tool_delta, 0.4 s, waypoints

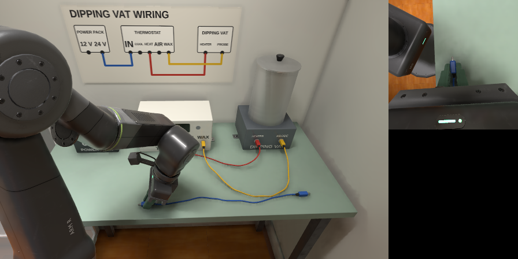R -122 575 407, -42 90 -4, -9 0 100, 12. Camera 593, 1 61 79, 100 -2 0

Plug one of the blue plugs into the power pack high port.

R525503482499500502488
